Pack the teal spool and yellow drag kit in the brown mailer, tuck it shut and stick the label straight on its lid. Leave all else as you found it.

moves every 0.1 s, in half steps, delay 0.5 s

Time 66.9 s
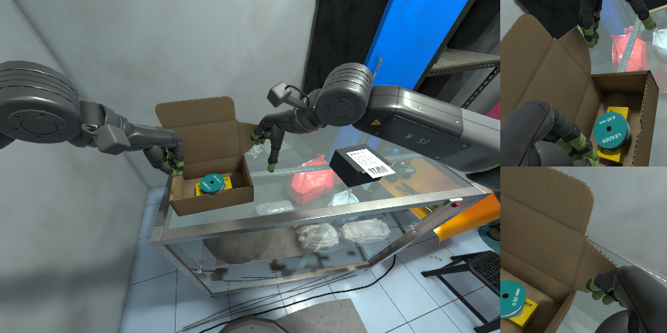C544 R507570336464593491465496594096t515492624i521603625m504602625r488603622l472602604e601546282 L456570319499600500447500415000t514456623i522449626m504451625r487449621l473447609e375526256 E508532

R528504509495504524500 L531518513
R527506513495500526500 L521522513
R525508515495500526500 L513526513
R521510515497500526500 L507534514
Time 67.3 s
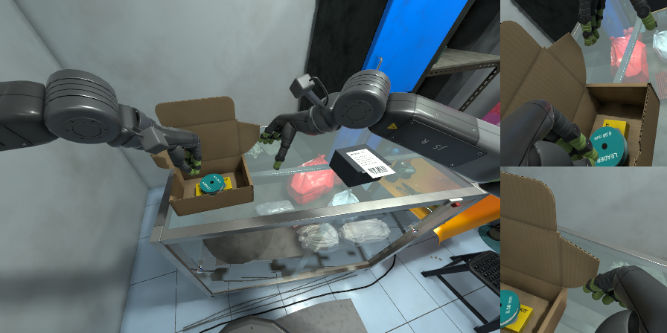C544 R512570337451586488475499597096t515492624i521603625m504602625r488603622l472602604e607550279 L464573323499600500447499415000t514456623i522449626m504451625r487449621l473447609e381520263 E508532

R519512517497500526500e507532486 L505538514
R515512521495500526500 L503540514
R509512522495500526500 L501538514
R497514522495500524500 L501536514
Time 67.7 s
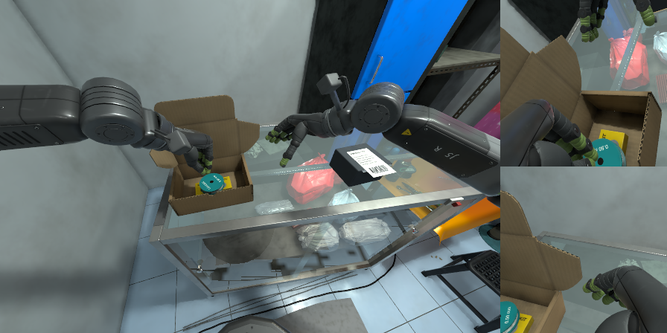C544 R516570340437576485477500597096t515492624i521603625m504602625r488603622l472602604e611556275 L469577326499600500447500415000t514456623i522449626m504451625r487449621l473447609e386517269 E508532

R485512523497500520500 L499530514e503518516
R479506519499500516500 L498522510
R479506513499500512500 L496514506
R484500507 L498506502
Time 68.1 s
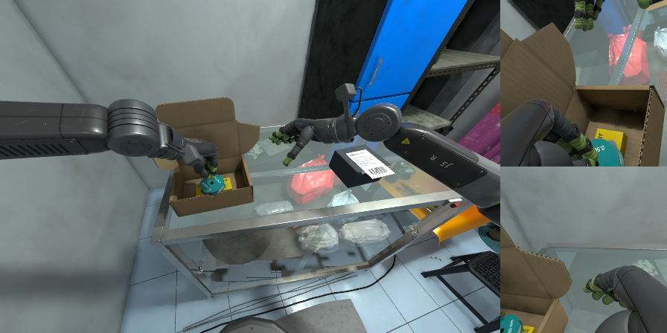C544 R519573344425563482477500597096t515492624i521603625m504602625r488603622l472602604e613563273 L469586330499600500447500415000t514456623i522449626m504451625r487449621l473447609e388519273 E508532

hold
hold
hold
hold
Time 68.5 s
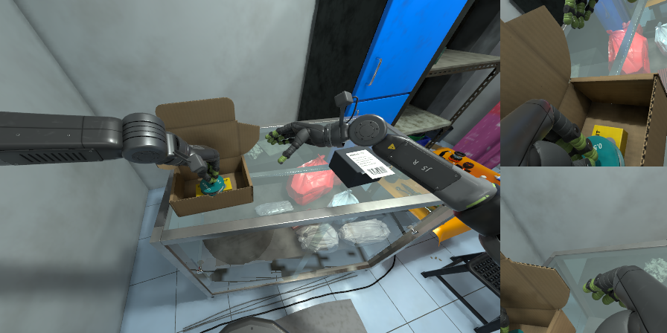C544 R516576349417552480477500597096t515492624i521603625m504602625r488603622l472602604e610570274 L469592333499600500447500415000t514456623i522449626m504451625r487449621l473447609e388522276 E508532

L500498500
hold
L498498498
hold
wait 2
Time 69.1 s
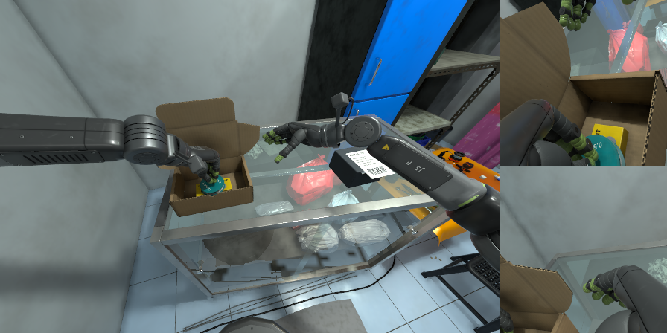C544 R514576349416550480477500597096t515492624i521603625m504602625r488603622l472602604e609571275 L469593333499600500447500415000t514456623i522449626m504451625r487449621l473447609e389522276 E508532

L502500498
L502508498
L500514498
L500518498
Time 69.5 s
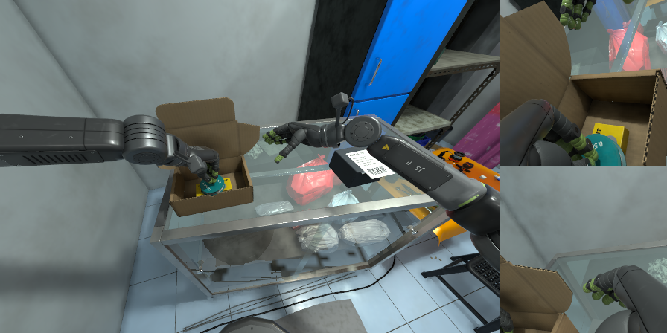C544 R514576349416551480477500597096t515492624i521603625m504602625r488603622l472602604e609571275 L468593333499600500447500415000t514456623i522449626m504451625r487449621l473447609e388522276 E508532

L500516498
L500516496500500500500
hold
L498512496
L498510496
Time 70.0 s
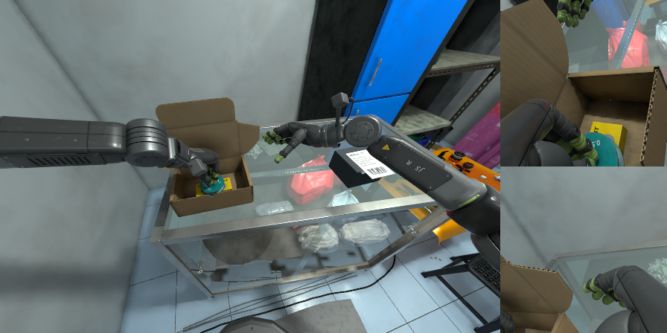C544 R514576349416551480477500597096t515492624i521603625m504602625r488603622l472602604e609571275 L468594333499600500447500415000t514456623i522450625m504451625r487449621l473447609e389523277 E508532

hold
L498508496
hold
hold
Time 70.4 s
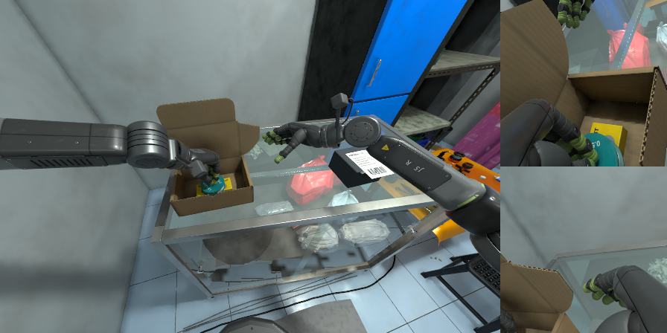C544 R514576350416551480477500597096t515492624i521603625m504602625r488603622l472602604e609572276 L469595334500600501447501415000t514456623i521450625m504451625r487449621l473447609e388524278 E508532

hold
R500498498
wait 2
R488498499500502502500
R478498499
R470498495
R472496493
R476496491
R483496489
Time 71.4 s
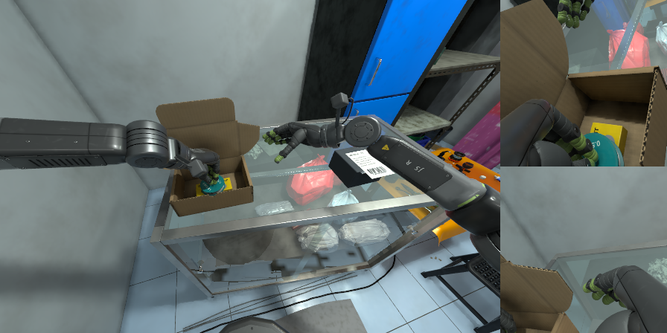C544 R514576350416551480477500597096t515492624i521603625m504602625r488603622l472602604e609571276 L469595334500600501447501415000t514456623i521450625m504451625r487449621l473447609e388523277 E508532

R493498486
R501500484
R503500480i500499500
R503502478
